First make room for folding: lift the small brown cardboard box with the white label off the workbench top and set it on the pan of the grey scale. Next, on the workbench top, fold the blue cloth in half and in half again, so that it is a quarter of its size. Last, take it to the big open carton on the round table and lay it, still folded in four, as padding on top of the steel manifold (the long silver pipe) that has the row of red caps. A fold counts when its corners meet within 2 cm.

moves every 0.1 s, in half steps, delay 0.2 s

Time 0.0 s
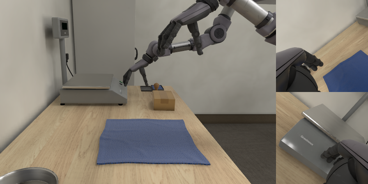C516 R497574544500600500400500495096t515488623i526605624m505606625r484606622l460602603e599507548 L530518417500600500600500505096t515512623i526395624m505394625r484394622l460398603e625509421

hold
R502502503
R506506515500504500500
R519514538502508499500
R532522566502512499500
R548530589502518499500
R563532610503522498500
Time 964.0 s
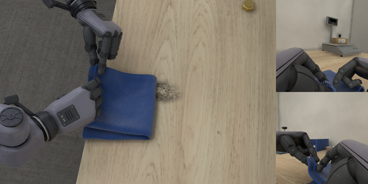C557 R467716394526560576586449511015t515524624i522566626m505543574r489540566l473537559e362669364 L473711404497566425415537536000t514462626i521446627m505455563r488457555l472460551e377669461

R504498501t500504500i499494500
R504498501t500504500i499494500
R504498501t500505500i499494500
R504498501t500505500i499494500
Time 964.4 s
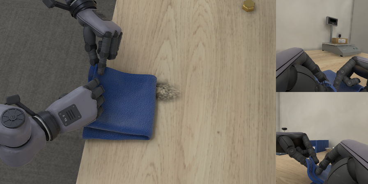C557 R468716394526559576585449511007t515529624i522559626m505543574r489540566l473537559e363668363 L473711404497566425415537536000t514462626i521446627m505455563r488457555l472460551e377669461

R504496501t500505500i499493499
R506496500t500505500i499493499
R504496501t500505500i499493498
R504498501t500506500
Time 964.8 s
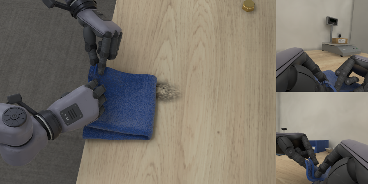C557 R469715394526560576585449511000t515534625i521553626m505543574r489540566l473537559e364668364 L473711404497566425415537536000t514462626i521446627m505455563r488457555l472460551e377669461

Rt501507499
Rt501508499
Rt501508499i500498499
Rt502509497i500495498
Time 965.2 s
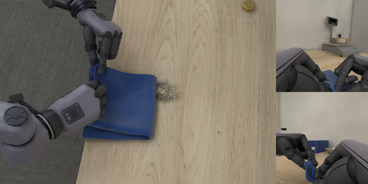C557 R470715394526560576585449511000t514536625i521551626m505543574r489540566l473537559e364668364 L473711404497566425415537536000t514462626i521446627m505455563r488457555l472460551e377669461

Rt502512496i499490496m500500498r500500498l500500498
Rt503514495i499486495m500500497r500500497
Rt502514495m500500497l500500497
Rt502513495i499489495m500500497r500500498
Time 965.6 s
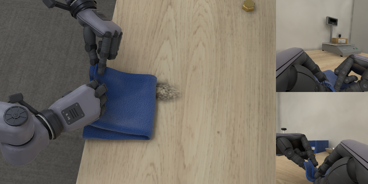C557 R470715394526560576585449511000t514539625i521550625m505543573r489540565l473537558e364668364 L473711404497566425415537536000t514462626i521446627m505455563r488457555l472460551e377669461

R499500499500502497500t502505498i500498499m500500499r500500499l500500499
R497500497503502494500t502486501i502519503m500500502r500500502l500500502
R494500497501502493500t502475501i503528501m500500504r500500504l500500503
R493500499501502493500t502476501i502525501m500500504 L500498500
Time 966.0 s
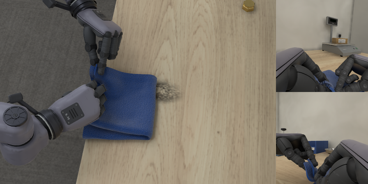C557 R470715394527559576585448510000t512542623i520548625m505543570r489540562l473537556e364668364 L473711404497566425415537536000t514462626i521446627m505455563r488457555l472460551e377669461

R492502500501502493500i501515499 L501496499
R492504500502502491500i501509500 L504494498
R493502499501502490500i501507500 L507492495
R494502500500502492500 L508490497500502500500
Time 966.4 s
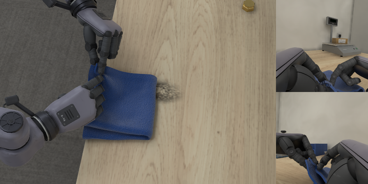C557 R468715394531557576582443509026t515518625i523573625m505543574r489540566l473537559e362669363 L474710404497566425415537536000t514462626i521446627m505455563r488457555l472460551e377669461

R496502502500502492500i500503500 L508490497
R496502502501502493500i500501500 L508492497500500500500
R497500500 L507492495
Ri500499500 L507492495
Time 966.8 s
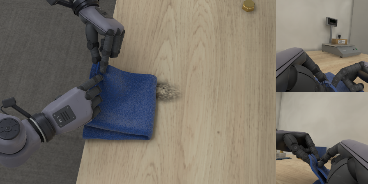C557 R468716394536555575578438507030t515516625i523579626m505543574r489540566l473537559e361669362 L475708403496566425415537537000t514462626i521446627m505455563r488457555l472460551e379669460

L508490497
R501500501i500497500 L508490497
R503500500 L504494498
R504498501i500497500
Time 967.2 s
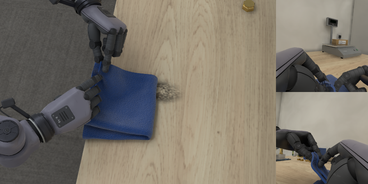C557 R467715394537554575578437506030t515516625i523579626m505543574r489540566l473537559e361669362 L477706403496566425415537536000t514462626i521446627m505455563r488457555l472460551e380668460

R503500500
hold
hold
hold
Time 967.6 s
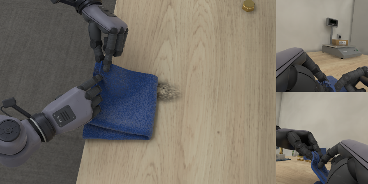C557 R468715394537554575578438507028t515516625i523576626m505543574r489540566l473537559e361669362 L477706403496566425415537536000t514462626i521446627m505455563r488457555l472460551e380668459

R505500494
R511500488499500499500
R518502486
R522504490
R527502497
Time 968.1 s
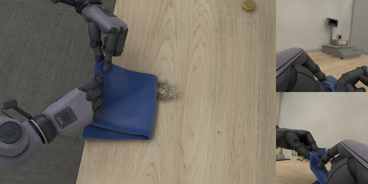C557 R469715393537554575578437507028t515516625i523576626m505543574r489540566l473537559e362669361 L477706403496566425415537536000t514461626i521446627m505455563r488457555l472460551e380668459

R528500499i500501500
R530494500
R527488500
R526478502500498506500
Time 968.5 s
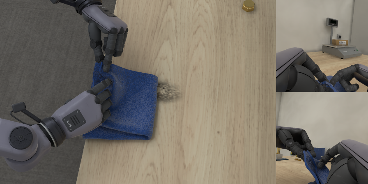C557 R474716391537554575577437507028t515516625i523575626m505543574r489540566l473537559e369666359 L477706403497566425415537536000t514461626i521446627m505455563r488457555l472460551e380668459

R524474503499498510500
R524474503499498513500
R520476505499498513500
R517478505499498513500
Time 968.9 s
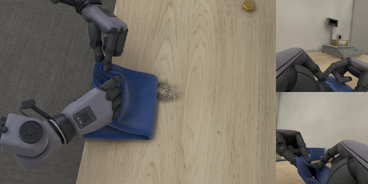C557 R479712392535555576579440508028t515516625i523576626m505543574r489540566l473537559e373665359 L477706402497566425415537536000t514461626i521446627m505455563r488457555l472460551e380668459

R514482505499498513500
R509490502
R503496500499500504500
hold
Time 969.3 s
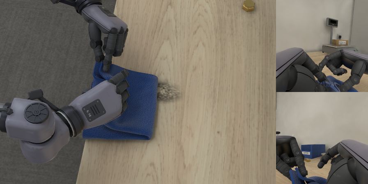C557 R483708393528559576584447509028t515516625i523576626m505543574r489540566l473537559e375664362 L477706403496566425415537536000t514461626i521446627m505455563r488457555l472460551e380668459

hold
R490508493500504497500
R481516485501506493500 L501500499
R471524479500506492500
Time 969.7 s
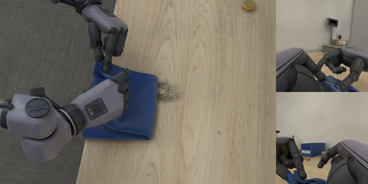C557 R483707392527559576585449509028t515516625i523576626m505543574r489540566l473537559e375664362 L477706403496566425415537536000t514461626i521446627m505455563r488457555l472460551e380668459

R472522477500506492500
R471522479500506492500
R468522479500508492500
R469520477500508492500 L504496498
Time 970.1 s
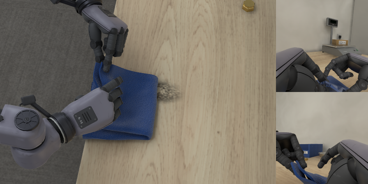C557 R479711389533558574583445506028t515516625i523576626m505543574r489540566l473537559e370666360 L477706402496566425415537536000t514461626i521446627m505455563r488457555l472460551e380668459

R469516477501506493500 L510490498
R473512479 L513486498
R478508483 L513486498
R484506488500500500500 L513486498
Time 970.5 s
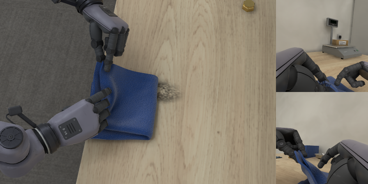C557 R472715384540556572580440502028t515516625i523576626m505543574r489540566l473537559e363668357 L478705402496566425415537536000t513461626i521446627m505455563r488457555l472460551e381668459

R489504488 L513486498
R495502490 L513488498
R498500493 L511488497
L507492498
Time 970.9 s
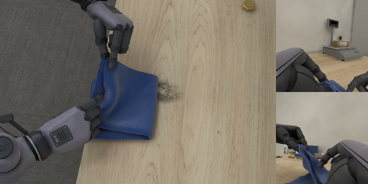C557 R469716381541556572580440502028t515516625i523576626m505543574r489540566l473537559e360669355 L480702402496566425415537536000t513461626i521446627m505455563r488457555l472460551e383667458

hold
R500500500
hold
Rt500498500i500502500
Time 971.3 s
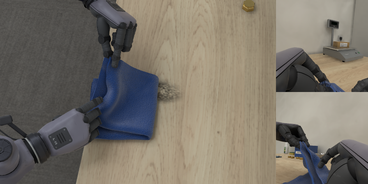C557 R468717380541556572580440502028t515516625i523576626m505543574r489540566l473537559e359669355 L482701401496566425415537536000t513461626i521446627m505455563r488457555l472460551e385667458

R497500506501500493500t500495500i500505500 L501496501
R495502509501502484500t500493500i501507500 L503492500
R496502513499504480500 L506488500
R501500514501504482500 L507488498
R511498515
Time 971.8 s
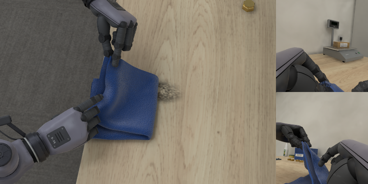C557 R468717382545553572575434501036t515511625i524582626m505543574r489540566l473537559e360669354 L482700402496566425415537536000t513461626i521446627m505455563r488457555l472460551e385667458

R520498513501500496500
R524498509
R527500503
R527498497
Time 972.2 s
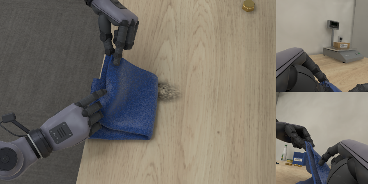C557 R471716384550549571571429500039t515509625i524583626m505543574r489540566l473537559e363668355 L483698401496566425415537536000t513461626i521446627m505455563r488457555l472460551e386666458

R527496494
R525492490 L499502499
R521490486 L497504497
R515488484 L497506494
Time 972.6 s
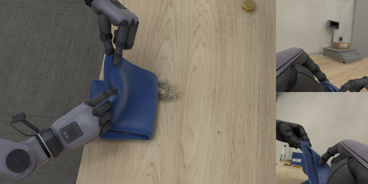C557 R476716384550549571571429500039t515509625i524583626m505543574r489540566l473537559e369666354 L483699401497566425415537536000t513461626i521446627m505455563r488457555l472460551e385666458

R510486482 L496508496
R509486481 L496510496
R506488484 L496510496
R502492489
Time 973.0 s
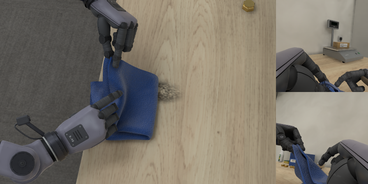C557 R479713380550549571571429500039t515509625i524583626m505543574r489540566l473537559e372665352 L483700401497566425415537536000t513461626i521446627m505455563r488457555l472460551e385666457

L499502499
R500500500
hold
R499502501
R492504503 L500500500500498500500
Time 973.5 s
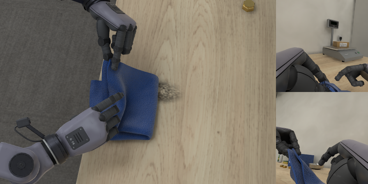C557 R480712379550549571571429500039t515509625i524583626m505543574r489540566l473537559e372665351 L482701400496566425415537536000t513461626i521446627m505455563r488457555l472460551e385667457

R482506505499502499500 L501500501
R474508508 L500500500
R474508508
R474506508
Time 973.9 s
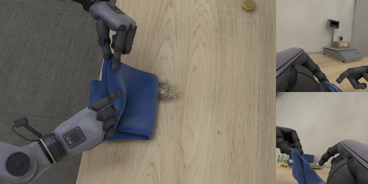C557 R477713379550550571570429500039t515509625i524583626m505543574r489540566l473537559e370666351 L482701400497566425414537536000t513461626i521446627m505455563r488457555l472460551e384667457

R475506507 L503498500
R473508506 L507494501503500503500
R475508504 L514488502503500506500
R479506502 L517482502505500507500
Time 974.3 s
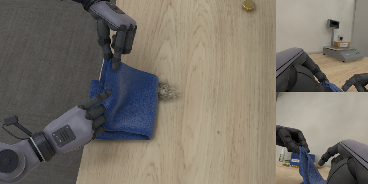C557 R472714381551550571570429500039t515509625i524583626m505543574r489540566l473537559e364668353 L482701400497566425414537536000t513461626i521446627m505455563r488457555l472460551e385667457

R485506502 L517482502505500507500
R490504502 L517482502506500508500
R494502500 L517484502506500508500
L518482501505500507500
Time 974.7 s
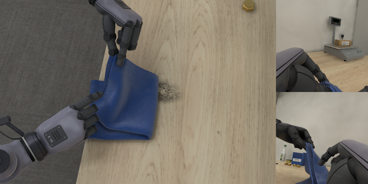C557 R468715382551550570570429500039t515509625i524583626m505543574r489540566l473537559e359669354 L485698400494568427412532537000t513461626i521446627m505455563r488457555l472460551e388665456

R497502500 L517482502505500507500
L517482502505500507500
L516484501505500507500
L511488499503500506500
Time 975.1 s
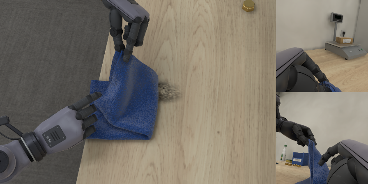C557 R467716382551550571570429500039t515509625i524583626m505543574r489540566l473537559e359669354 L489694401490570429411526538000t513462626i521446627m505455563r488457555l472460551e392663455

hold
hold
hold
hold
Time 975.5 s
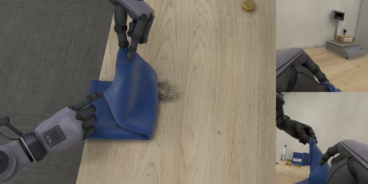C557 R467716382551550571570429500039t515509625i524583626m505543574r489540566l473537559e359669354 L491692401488571430410522538000t513462626i521447627m505455563r488457555l472460551e395662454

hold
hold
hold
hold
hold
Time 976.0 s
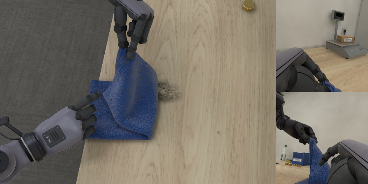C557 R467716382551550571570429500039t515509625i524583626m505543574r489540566l473537559e359669354 L491692401488571430410522538000t513462626i521447627m505455563r488457555l472460551e395662454

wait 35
R496498496500498503500 L488504495497502497500
R488498492 L477506487494502495500
R484498491 L469512483494502492500
R483500492 L472514483494500492500
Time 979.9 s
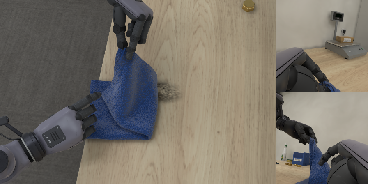C557 R467715381549550571571429500039t515509625i524583626m505543574r489540566l473537559e358669354 L489693400488570430411524538000t513462626i521447627m505455563r488457555l472460551e394662454

R485498492 L475516486495500493500
R483500492 L477516487495500493500
R484500494 L480518490497500492500
R485500492 L483520492494500492500
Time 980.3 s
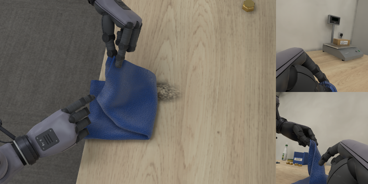C557 R463715379549550571571430500039t515509625i524583626m505543574r489540566l473537559e355670353 L484695397492568427412530538000t513462626i521446627m505455563r488457555l472460551e388664453

R485500492 L487520499494500492500
R485500492 L490520505495500493500
R490502496
L499504501
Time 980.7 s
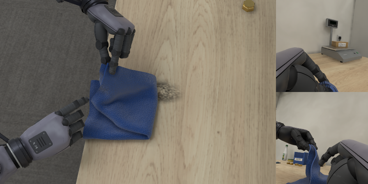C557 R460715378549550571571430500039t515509625i524583626m505543574r489540566l473537559e351671352 L481699396496566425414536536000t513461626i521446627m505455563r488457555l472460551e384666453

hold
hold
R501490501498498511500t500503500i500499500 L506500514
R506480503495498520500t500506500i499495500 L514500526501500499500
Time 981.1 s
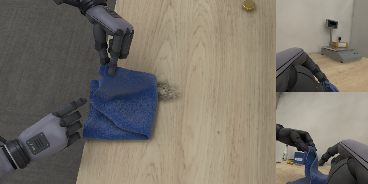C557 R459715378549550571571430500039t515509625i524583626m505543574r489540566l473537559e350671351 L480700396496565424414537536000t513461626i521446627m505455563r488457555l472460551e383666454

R512474505493498526500 L519504536
R516478506493498529500i499495500 L517510535
R520482508493498529500t500502500i499495500 L517516532
R523486510491498527500t500502500i499495500 L518516530
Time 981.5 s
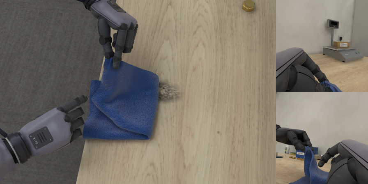C557 R460712378540559570580441504032t515514625i523579626m505543574r489540566l473537559e348671354 L483701401497566425415537536000t513461626i521446627m505455563r488457555l472460551e385666457

R526490510490498529500t500503500 L516518528
R526496510492498530500t500500499i500499500 L513520525
R523502510492498530500t500505499i499495499m500500499r500500499 L511518518
R522506509491498527500t500501500i500499500m500501500r500499500 L509512514
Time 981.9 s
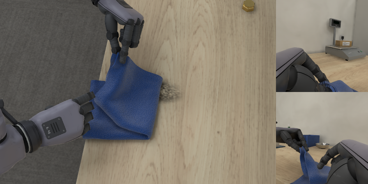C557 R465710380526569567591458508027t515517625i523574626m505543574r489540566l473537559e353671361 L486704407497566425415537536000t513461626i521446627m505455563r488457555l472460551e389666463

R514504505494498516500t500501500i500498500m500501500
R506502503t500500501i500502500m500500501 L500504503
Ri500502500
Rt500501500r500501500
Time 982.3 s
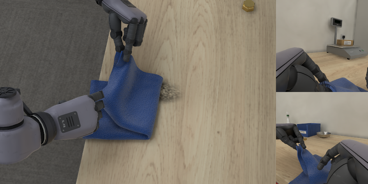C557 R468711381514575564596473511024t515519624i523572625m505544574r489540566l473537559e361669365 L488706410497566425415538536000t513461626i521446627m505455563r488457555l472460551e392665465

hold
hold
R509504502505492491500t500502500i500499500
R520506505508486483500t500505500i500496500
R528510501510484477500
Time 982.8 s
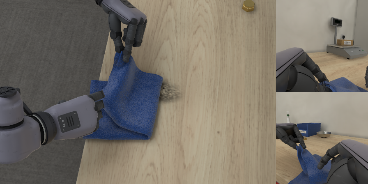C557 R468711381514575564596473511024t515520624i523574625m505544575r489540566l473537559e361669366 L488707410497566425415537536000t513461626i521446627m505455563r488457555l472460551e392665465

R527514503512482475500t500504500i500496500
R521518503512482475500i500498500m500500499
R517520502510484477500t500506499i499494499m500500498r500500498l500500499
R514522499508490485500t500501500i500499500m500500499r500499500l500500501
